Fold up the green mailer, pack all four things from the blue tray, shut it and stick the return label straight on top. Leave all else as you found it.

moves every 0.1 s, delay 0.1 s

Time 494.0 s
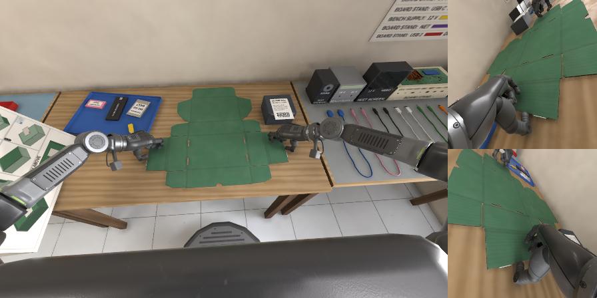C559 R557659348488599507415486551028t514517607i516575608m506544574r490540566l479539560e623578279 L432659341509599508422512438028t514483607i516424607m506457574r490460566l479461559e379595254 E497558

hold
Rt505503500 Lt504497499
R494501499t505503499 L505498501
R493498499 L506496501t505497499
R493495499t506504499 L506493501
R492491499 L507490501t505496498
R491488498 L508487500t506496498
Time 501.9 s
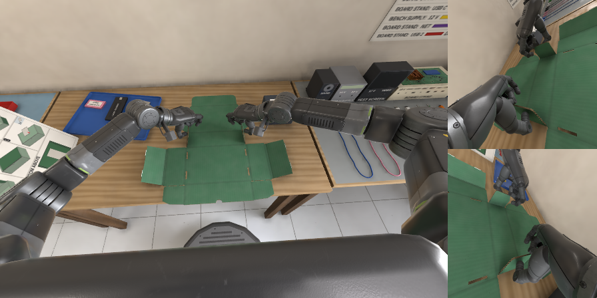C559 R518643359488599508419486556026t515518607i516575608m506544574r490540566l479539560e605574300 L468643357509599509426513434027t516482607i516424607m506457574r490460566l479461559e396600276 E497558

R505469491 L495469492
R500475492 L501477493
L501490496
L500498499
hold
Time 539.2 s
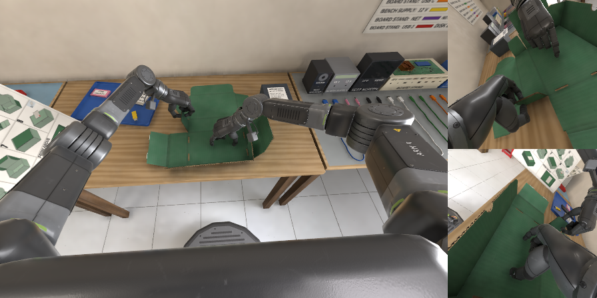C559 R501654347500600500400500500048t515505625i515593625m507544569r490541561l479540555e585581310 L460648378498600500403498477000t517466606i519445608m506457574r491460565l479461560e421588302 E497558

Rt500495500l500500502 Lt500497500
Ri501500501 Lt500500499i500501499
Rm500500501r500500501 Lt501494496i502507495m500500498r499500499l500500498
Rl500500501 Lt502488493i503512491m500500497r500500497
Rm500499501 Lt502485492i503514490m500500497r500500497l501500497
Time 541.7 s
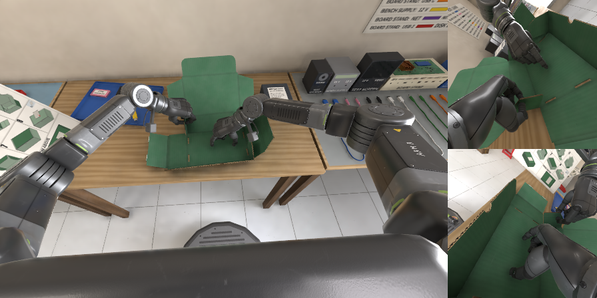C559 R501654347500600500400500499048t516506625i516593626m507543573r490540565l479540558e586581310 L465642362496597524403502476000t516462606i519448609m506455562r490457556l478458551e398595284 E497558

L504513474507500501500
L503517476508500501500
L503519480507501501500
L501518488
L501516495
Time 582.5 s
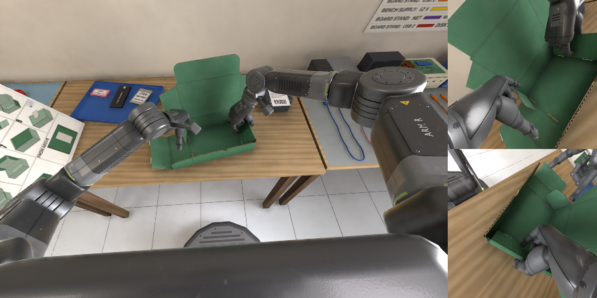C559 R522647360532594508408533478017t515525624i515571625m507544564r490542557l478542552e580565316 L466633345499600502492502400072t515512623i515394623m506457574r490460566l478461559e401606274 E497558

L504499490501471500500
L504500490501471500500
L504500490501474500500e525511506
L502499493500483501500
L501499497500493501500
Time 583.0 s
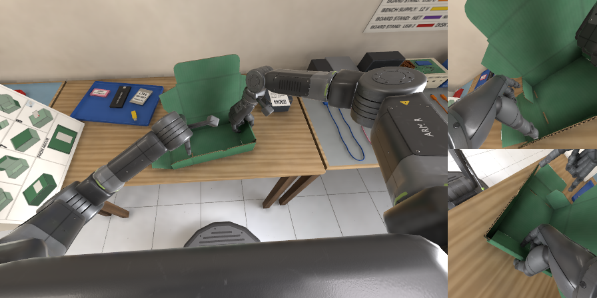C559 R522647360532594508408533478017t515525624i515571625m507544564r490542557l478542552e580565316 L467633340499600504535504407072t515512623i515394624m506457574r490460566l478461559e412612276 E497558

hold
hold
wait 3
L501499498
hold
hold
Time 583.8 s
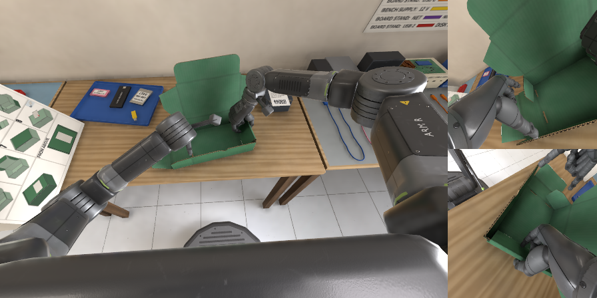C559 R522647360532594508408533478017t516525624i515570625m507544564r490542557l478542552e580565316 L467633340498600504536504407072t515512623i515394624m506457574r490460566l478461559e413613276 E497558

hold
Lt499506498
Lt499508497
Lt499508497
Lt499507497
hold
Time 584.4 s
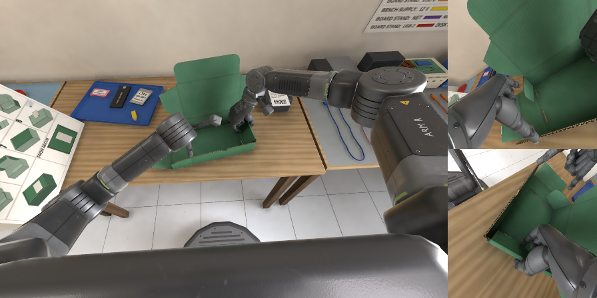C559 R522647360532594508408533478017t516525624i515570625m507544564r490542557l478542552e580565316 L467633340498600504536504407079t514520620i515394624m506457574r490460566l478461559e413613276 E497558

hold
Lt500502499
Lt500502499
Lt500502499
Lt500502499
hold
Lt500502499
hold
L500501498501499500500
L500505497503498501500
L500509496505498502500
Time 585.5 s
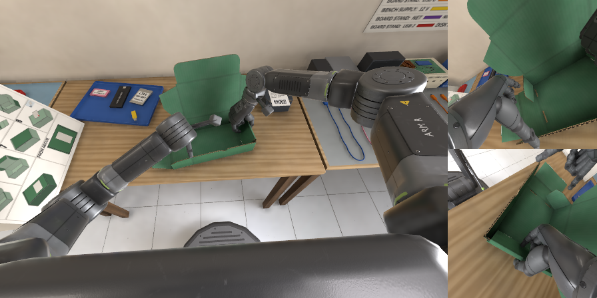C559 R522647360532594508408533478017t516525624i515570625m507544564r490542557l478542552e580565316 L467634340498600505537506407084t514525618i515394624m506457574r490460566l478461559e413613275 E497558

L501510496505498503500
L500509496504498502500
L500508497
L500507498
L501506498
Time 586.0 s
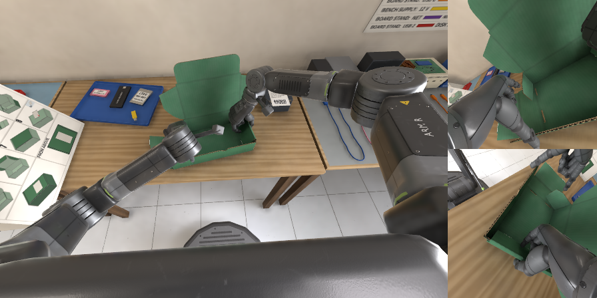C559 R522647360532594508408533478017t516525624i515570625m507544564r490542557l478542552e580565316 L467638339495599510540512409084t514525618i515394624m506457574r490460566l478461559e413615272 E497558

L501504498
L501503497
L501503496
L501503496
L501503497
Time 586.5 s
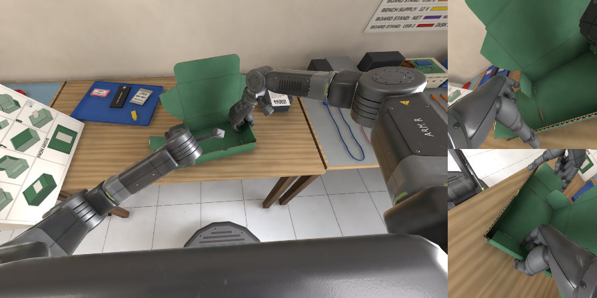C559 R522647360532594508408533478017t516525624i515570625m507544564r490542557l478542552e580565316 L467640338495599511539512409085t514525617i515393623m506457574r490460566l478461559e413616271 E497558

hold
hold
L500501498
hold
hold
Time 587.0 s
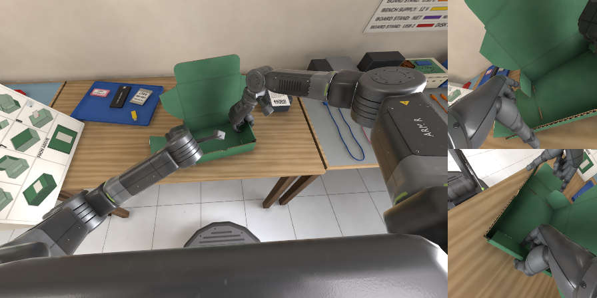C559 R522647360532594508408533478017t516525624i515570625m507544564r490542557l478542552e580565316 L467640338495599511539512409086t514525617i515392623m506457574r490460566l478461559e413616271 E497558

L500502499
L501503498i501501500
L501503498
L501501498
Li500498499
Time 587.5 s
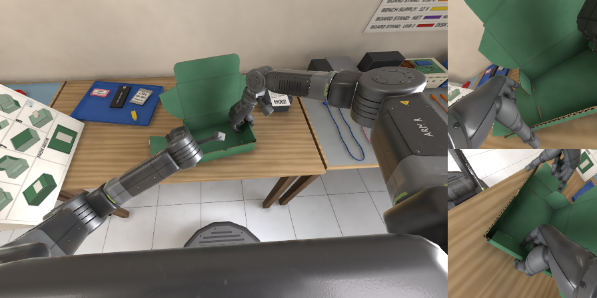C559 R522647360532594508408533478017t516525624i515570625m507544564r490542557l478542552e580565316 L468642337495599510539512409084t514526617i516397625m506457574r490460566l478461559e413616270 E497558

L501500499
hold
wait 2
Lt501493503
hold
Lt501492504
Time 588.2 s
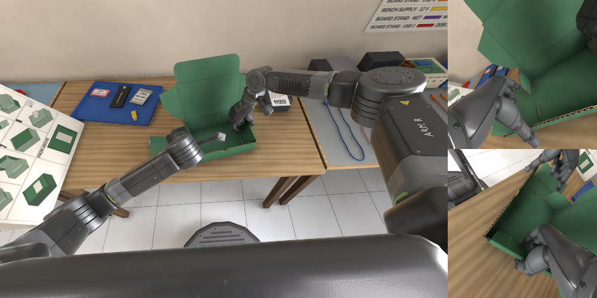C559 R522647360532594508408533478017t516525624i515570625m507544564r490542557l478542552e580565316 L468642337495599510539511409079t514522619i515398625m506457574r490460566l478461559e413616270 E497558

Lt501492503
hold
hold
hold
hold
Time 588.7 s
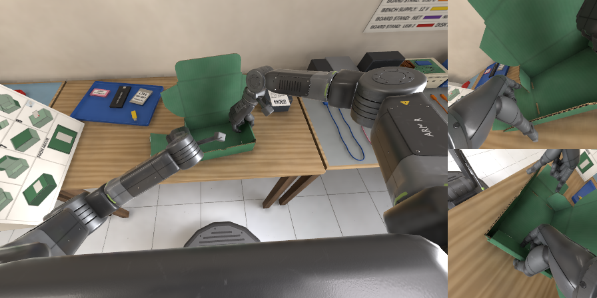C559 R522647360532594508408533478017t516525624i515570625m507544564r490542557l478542552e580565316 L468642337495599510539511409073t514515621i515398625m506457574r490460566l478461559e413616270 E497558

hold
R501500499500501500500t500513497i502485496m500500502r500500501l501499501
R502501499t501525492i504474491
R502501499500502501500t503532489i506468487m499500500
R502502499m500501498r500501499l500501499
R502502499499502501500t503531488i506470487 Lt500499501
R503503499499501501500
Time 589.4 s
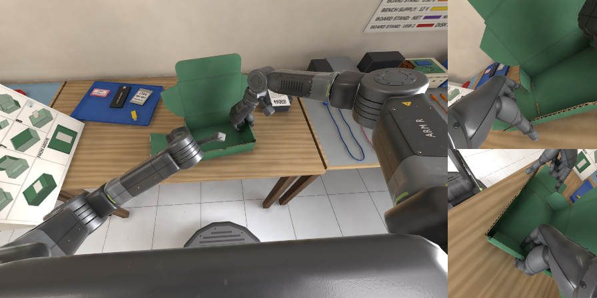C559 R523647360531595507407532480012t516528623i515565624m506545564r490543557l478542552e581566316 L468642337495599510539512409072t515515621i515398625m506457574r490460566l478461559e413616270 E497558

Rr500500499 Lt501497501
Rm500500499
hold
Lt500497501
hold
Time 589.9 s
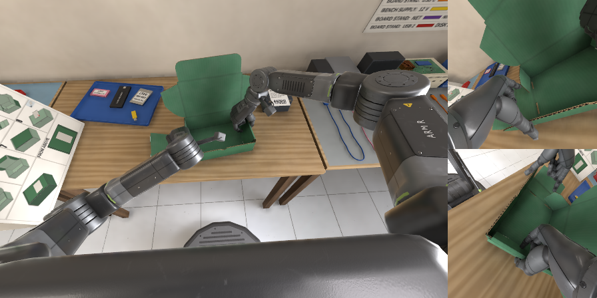C559 R523647360529595506407530481011t515529623i515565624m507545563r490543556l478542551e582566316 L468642337495599510539512409071t515514622i515398625m506457574r490460566l478461559e413616270 E497558

hold
hold
L500490499t500496501i500505500
R502504498 L500482499i500511500
L502476498t500497501
L504478496500503501500i500506498e501493510
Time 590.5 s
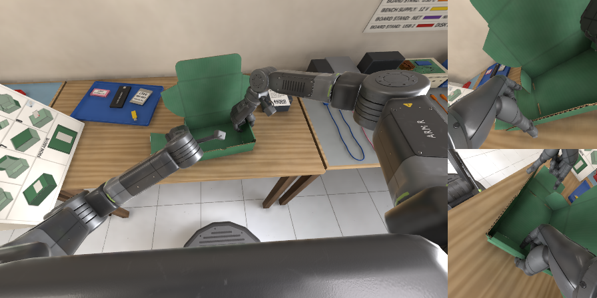C559 R523647360529595506407530481011t515529623i515565624m507545562r490543556l478542551e582566315 L468636337495599511540512409061t515509624i515409626m506457574r490460566l478461559e414616272 E497558

R503504499 L509482498499510503500i500507490
R503505499 L513487502499518505500i500511482
L518490505499524506500i501510484
L520491506499527507500t500497501i500504497
L522491506499528507500t500481502i500505502m500500498r500500499l501499499
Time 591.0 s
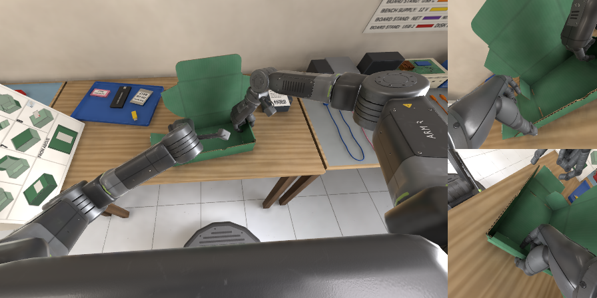C559 R523647360529595506406530481011t515530623i515565624m507545562r490543556l478542551e582566316 L475630338490599512509513401053t515508624i516422609m506457574r490460566l478461559e412611278 E497558

L522492505499528507500t500497500i500501498m500499500r500500501l501500500
L522493504499528507500t500496499m500500501e495485515
L522494504501528507500t500499497i500499497m500500501r500500501l500500501e495485514
L523494503504527506500t500492494i500501500e495487511
L525495501507527505500t500490488
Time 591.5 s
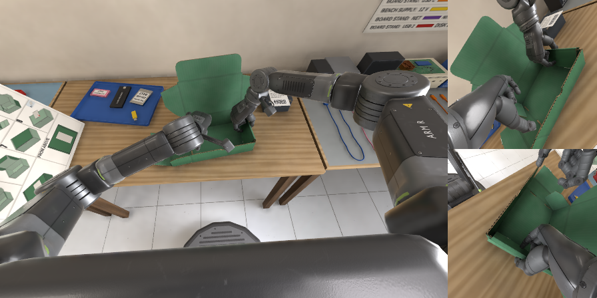C559 R523647360529595506406530481010t515530623i515565624m507545562r490543556l478542551e582566316 L485627340484597517465511407042t515497624i516424607m506456574r490460567l479461560e411604285 E497558

Rt504528489 L526496500508527505500t501487484
L526496500509527506500t501488489i500502499
L525496500509527506500t500491501i501509497m500500498r500500498l500500498
L525496500509527505500t499504502i500500499m499500500r500500499l500500499
L524496500508527505500t500502497i500497501m500500501l500500501
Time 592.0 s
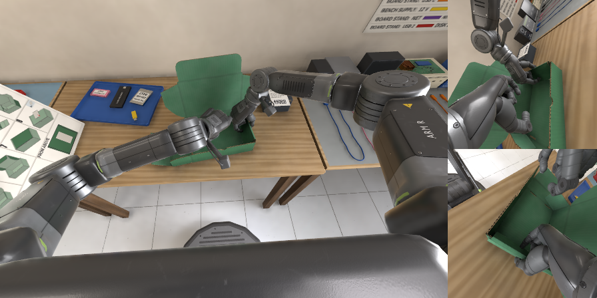C559 R523647360529595506407530481011t516530623i515565624m507545562r490543556l478542551e582566316 L498625341487592538425516435022t516480611i517430606m506456573r490460566l479461559e410599289 E497558

L524495499508526506500m500500501r500500501l500500501
L525495499509526506500e500481514
L525496499509527506500t501498499i500501500e501479515
L524497500508527505500t500498499i499500500
L523497501507525505500
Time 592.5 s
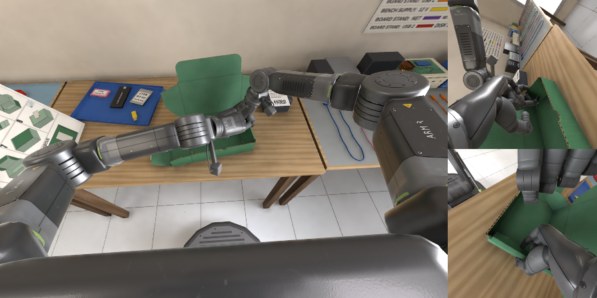C559 R523647360529595506407530481010t516530623i515565624m507545562r490543556l478542551e582566316 L511623341499584554403513478025t516482607i517426608m506456574r490460566l478461560e411591296 E497558

L515497501505517503500
hold
L500499499
hold
L500499499500500500500
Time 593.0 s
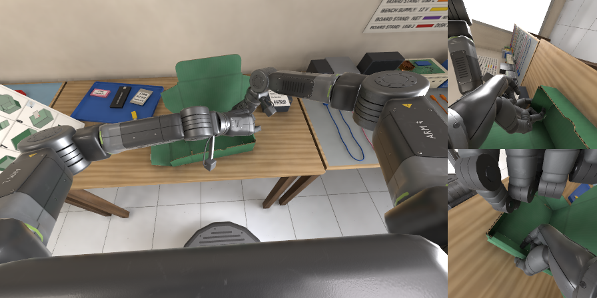C559 R523647360529595506407530481010t516530623i515565624m507545562r490543556l478542551e582566316 L517623342507581558401511498024t516480606i516426608m506456574r490460566l478461560e412587299 E497558

L503501501t501496500i501505500
L508505504
L512508506i501505500
L513509507i500505500
L513509508t500498500i500505500
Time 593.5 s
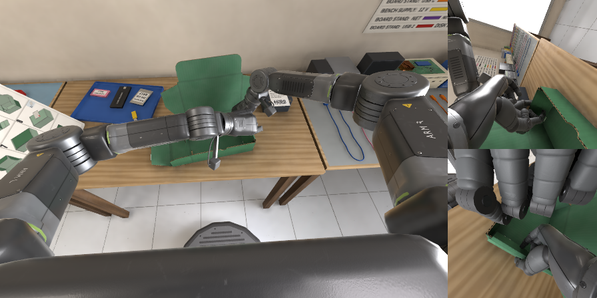C559 R523647360529595506407530481010t516530623i515565624m507545562r490543556l478542551e582566316 L520626344507581558401510498017t517476606i517432608m506456574r490460566l478461560e416588300 E497558

L513508508t500497500i500505500
L513508508t500497500i500505500
L514508508t500496500i500505500
L513509508i501505500
L513509507500501500500t501496500i501505500
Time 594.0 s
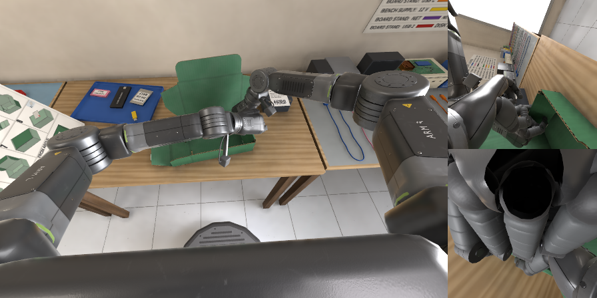C559 R523647360529596506407530481010t516530623i515565624m507545562r490543556l478542551e582566316 L527631349507581558401510498008t517471606i518440608m506457574r490460566l478461560e423590301 E497558

L510507504t501496500i501505500
L505503502t500496500i500505500
Lt500496500i500505500
Lt500496500i501505500
Lt500496500
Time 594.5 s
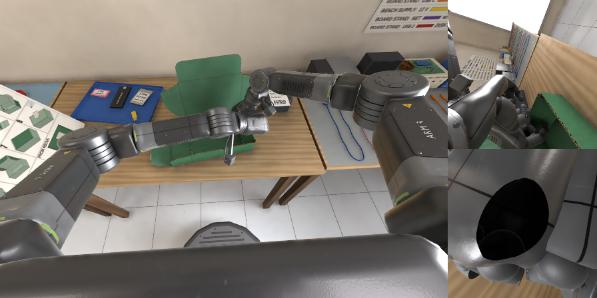C559 R523647360529595506407530481010t516530623i515565624m507545562r490543556l478542551e582566315 L530632350508581558401510499000t518466606i519446608m506457574r490460566l478461560e426590302 E497558

Lt500497500i500503499
Lt500497500
L500502499t500497500
L500507499t500496500
L500512500t500495500
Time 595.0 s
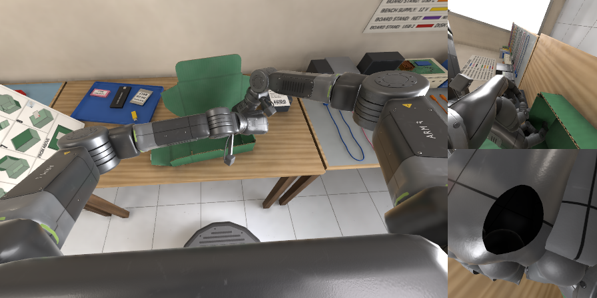C559 R523647360529596506407530481010t516530623i515565624m507545562r490543556l478542551e582566316 L529633350508581558401510499000t518461607i519449608m506457574r490460566l478461560e426591301 E497558

L500512500t500498499i500502499
L500510500t501493495i502508495m500500498r500499498l500500498
L500508499t502486490i503514490m500500497r500500497l501500497
L500507499t503482487i504517487m500500497r500500497
L500505499m500500497r500500497l501499497
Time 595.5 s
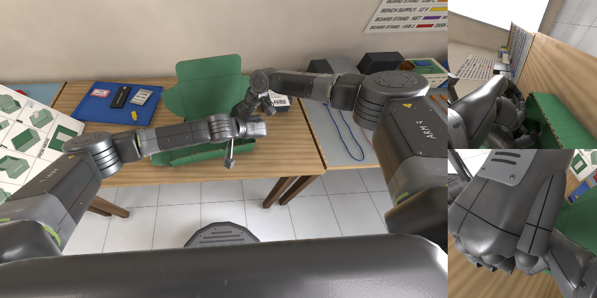C559 R523647360529595506407530481010t516530623i515565624m507545562r490543556l478542551e582566316 L530638350508581558401511499000t518459606i519450607m506456571r490460563l479461557e426594300 E497558

L499507499m500500497r500500497
L499509500m500500497r500500497l500500498
L499511500m500500497r500500497l500500498
L499513500t503482488m500500497l500500498
Rt505528490i506470486 L499514499i504516489m500500497r500499497l500499498
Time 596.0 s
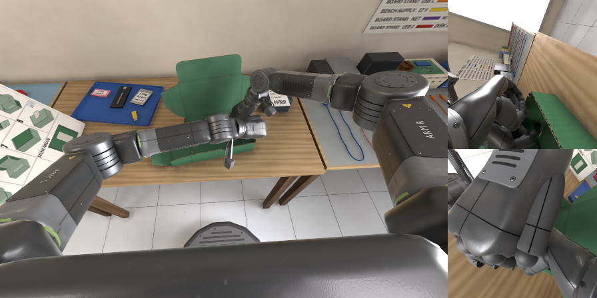C559 R524647361529595506407530481010t516530623i515565624m507545562r490543556l478542551e582566316 L530638350509580559401512499000t518459605i520450606m506456567r491460559l479460554e427594300 E497558

Lm500500497l500499498
hold
Lm500499498r499499499l500499499
Ll500499499
R503505498500501499500 Lm500499499r499499499
Lr500499499
Lr500499499
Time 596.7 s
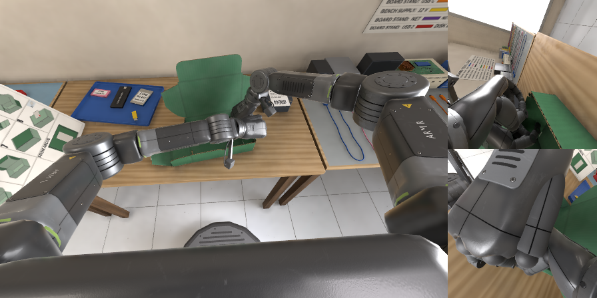C559 R524647361529595506406530481010t515530623i515565624m507545562r490543556l478542551e582566316 L530638350509580559401512499000t518459605i519450606m506455563r490458556l478458551e427594300 E497558

Rt504522493i504477491
R502504499499500500500t501507498i501492498 Lr500499500
R501503499499500501500t500499500i500501500
R500501499499500502500t500499500i500501500
R500500499499500503500t500499500i500502500
R500499499499500503500t501499500i500502500 L498514499
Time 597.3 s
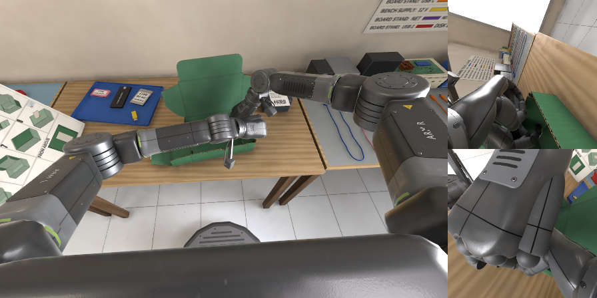C559 R523647360526596505406527481016t515525624i515567624m507545562r490543556l478542551e583567315 L530638350509580559401512499000t518459605i519450606m506455563r490457556l478458551e427594300 E497558

R499498499499501503500t501496500i500505501m500499502r500499501l500499501
R499497499500501503500t501495500i500507501m500499506r500498504l500500503
R499497500t500495500i500508501l500499504
R499498500500500502500i500507501m500500506r500499507
Rt500500501i501505501m499500506l501497504
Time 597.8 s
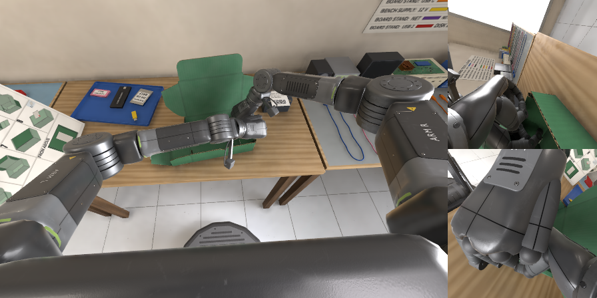C559 R522647360522597505404523482026t515519624i515576625m507544569r490541561l478541555e584568315 L530639350509580559401512499000t518459605i519449606m506455563r490457556l478458551e427594300 E497558

Rr500500504l501498503
Rt500501500i500501500m500500503r500500502l501499503
hold
Rt500506499i500495499
Rt500508499i500491499m500500498r500500499l500500499
Rt500508499m500500497r500500498
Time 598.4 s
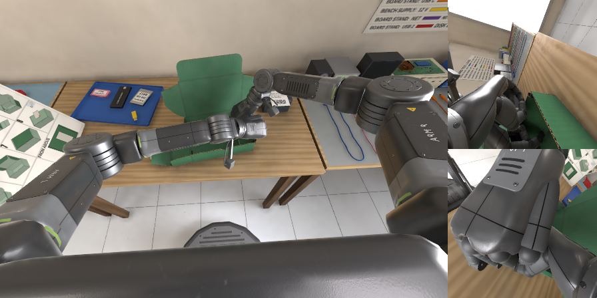C559 R522647360522598504404522481024t515521624i515577625m506544574r490540566l479539559e584568315 L530639350509580559401512499000t518459605i519449606m506455563r490457556l478458551e427594300 E497558

R500499500t500509498i500493499m500500497r500500497l500500498
R500499499t501511498i501493499m500500497r500500497l500501498
Rt501512498i501493499m500500497r500500497l501500498
Rt501510498i501495499m500500497r500500497l501501498
Rt501506499i500499500m500500497r500500497l500501498
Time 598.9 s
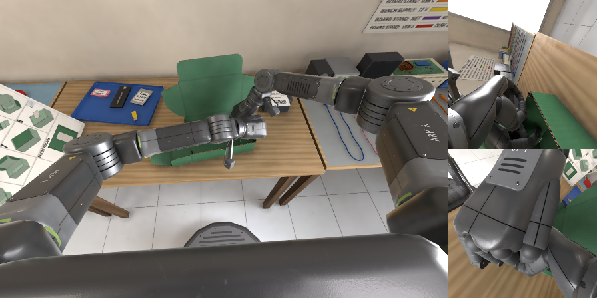C559 R523647360522598505404522482017t515525624i516570625m507544568r490540561l479540555e585568314 L530639350509581559401512499000t518459605i519450606m506455563r490457556l478458551e426594300 E497558

R499500499t501504499i500501500m500500497l500501498
Rt501503500i500502501m500500499r499501499
R499500499500500499500t501512497i500495499m500500501r499501501l500500501
R500501500500500498500t502519495i501487497r500501501l500500501
R500502500500500498500t502520495i501486497r500501500
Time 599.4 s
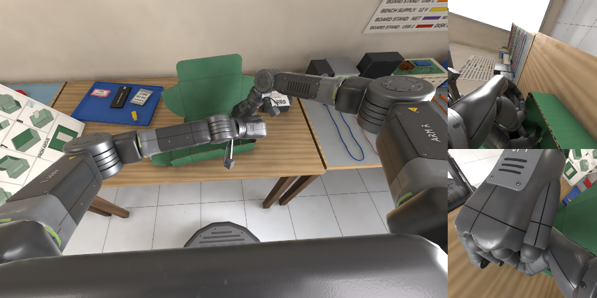C559 R523647360522597505404523482017t515525624i515570625m507544567r490541560l479541554e585568315 L530639350509581559401512499000t518459605i519450606m506455563r490457556l478458551e426594300 E497558

R500502500500500498500t503521494i502486496l500500499
R499502499500500498500t503522494i502487497
R500502499500501497500t503523493i502486496m500500499r500500499
R500503499500501497500i502486496
R500503499500500497500t503523492i502485495
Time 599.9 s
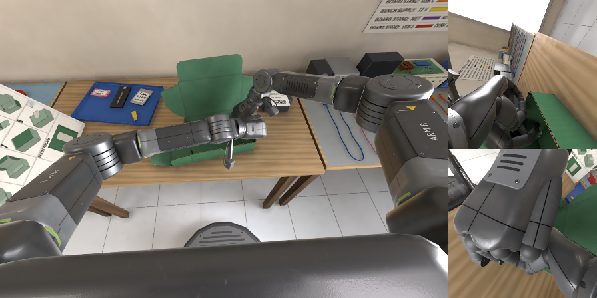C559 R524647360527596505405527483008t515531623i516564624m507544567r490542559l478541554e584567315 L530639350509581559401512499000t518459605i519450606m506455563r490457556l478458551e426594300 E497558

Rt503523491i502484494l501500499
R500503499500500499500t503524491i502483494m500500499r500501499
Rt503525491i503482494
Rt503525490i503481493l500501499
Rt504526489i503480492m500501499r500500499
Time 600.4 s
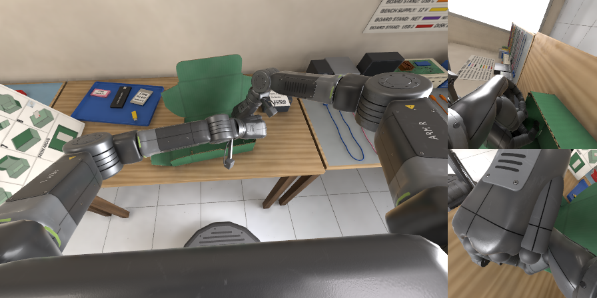C559 R524647360528596505406529483007t515532623i516564624m507544565r490542558l479541553e583567315 L530639350509580559401512499000t518459605i519450606m506455563r490457556l478458551e426594300 E497558

Rt504527489i503479492
hold
Rt504528488i504477491m500500499r500500499
Rt505529487l500500499
Rt505530487i505476490m500500499r500501499
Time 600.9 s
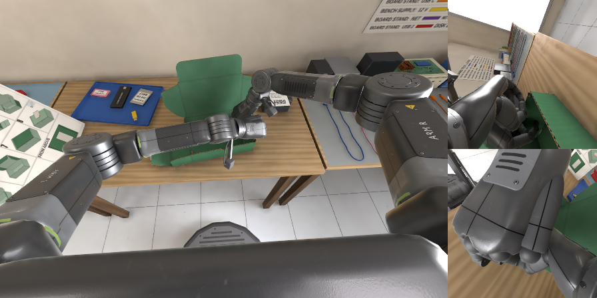C559 R524647360529596505406529483006t515533623i515563624m507545564r490542557l478541552e583567315 L530639350509581559401512499000t518459605i519450606m506455563r490457556l478458551e426594300 E497558

hold
hold
R501504497
R505504499500499500500t504528486i489478489
R506504499499499501500
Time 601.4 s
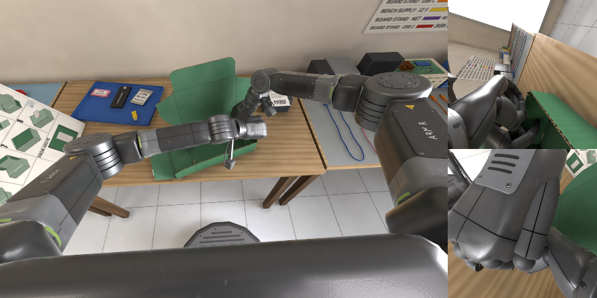C559 R523647360527596505405528483003t517535622i529560624m507545563r490543556l478541551e584567315 L530639350509581559401512499000t518459605i519449606m506455563r490457556l478458551e427594300 E497558

R507505500t506528487r499500499
R506505502500500501500
R506506503500500501500t510526487
hold
hold
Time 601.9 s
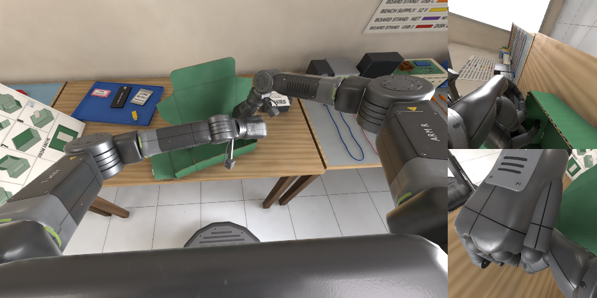C559 R524647360525597505405525482002t514536622i523562624m507546562r490543556l478541551e585568315 L530639350509580559401512499000t518459605i519449606m506455563r490457556l478458551e427594301 E497558

Rt511527487i497475488
hold
hold
Rt513527487i500476489
hold
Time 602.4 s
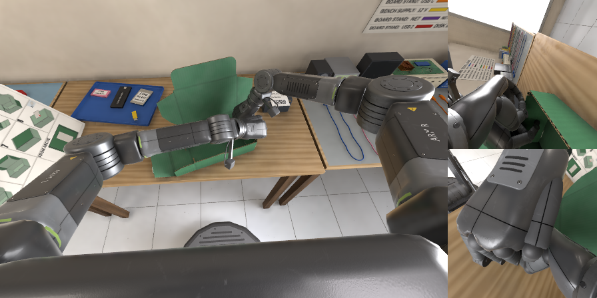C559 R524647360525597504405525482003t514536622i518562624m507545562r489543556l478541551e585568315 L530639350509580559401512499000t518459605i519449606m506455563r490457556l478458551e427594301 E497558

Ri502478490
Ri504480492
R504505502t507515495i501489497
R504504500500501500500t498500500i497499500
R503504500499501501500t498499500i498501500
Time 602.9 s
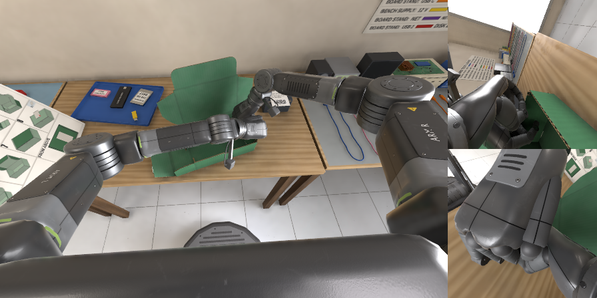C559 R524647360524597505405524482004t515535623i517563624m507545563r489543556l478541551e585568315 L530639350509580559401512499000t518459605i519449606m506455563r490457556l478458551e427594300 E497558

R502503501499501502500t500499500i499501500
Rt501499500i499501500
Rt501499500i499501500
Rt501499499
Rt500499499i499501499
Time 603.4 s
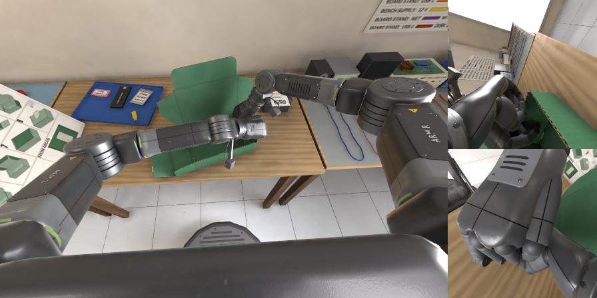C559 R524647360522597504404522482008t515532623i516566624m507545562r489543556l478541551e585568314 L530639350509581559401512499000t518459605i519449606m506455563r490457556l478458551e427594300 E497558

hold
hold
Rt501498502i500501502m499499512r501497510l501498508
Rt501501501i501497501m500498510r501498509l501498507
R504503501500500499500r500499506
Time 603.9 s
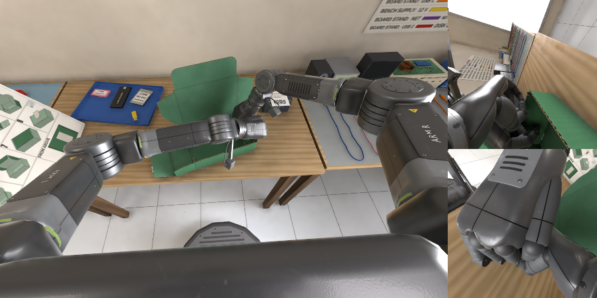C559 R523647360522597504404522482009t515531623i516567625m507543568r490540564l479539558e585568314 L530639350509580559401512499000t518459605i519449606m506455563r490457556l478458551e427594300 E497558

R505506502500500497500t500504499i500495499m500500504l500500501
R506507502t500505499i500494499m500500503r500500499l500500499
R506507502500501497500t500506499i500493499m499500502r500500498
Rt500507499i501493499l500500498
Rt501509498i501493498m500500501
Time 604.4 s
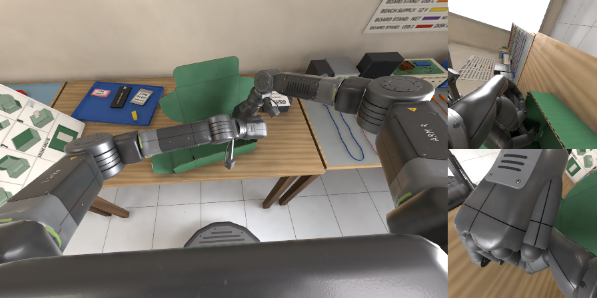C559 R524647360525597505405526483006t515533623i516563624m506544568r490541562l478539557e585568315 L530639350509580559401512499000t518459605i519449606m506455563r490457556l478458551e427594300 E497558

Rt501511497i501492498r500500499
Rt501512497i501491498l501501499
Rt501513496i501491497m500499500
Rt501515496i502490497r500500499
Rt501516495i502489497m500500499l500500499
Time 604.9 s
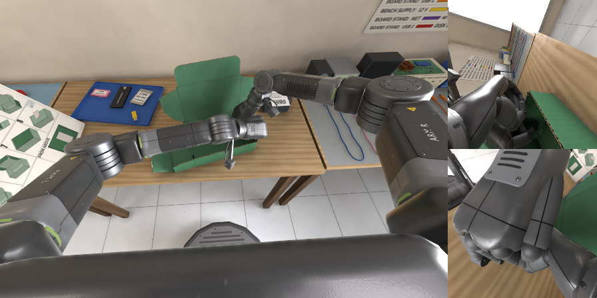C559 R524648360526596505405526483003t515534623i516560624m507545568r490541561l479540555e584568315 L530639350509580559401512499000t518459605i519449606m506455563r490457556l478458551e427594300 E497558

Rt502517494i502488496r500501499
Rt502519493i502487495
Rt502520493i502485495r500501499
R503503500t502521492i503485494m500499499l500500499
R502503499500499498500t502522492i503484494r500500499
R501503498501498495500t503523491i503483493m500499498
R500503498
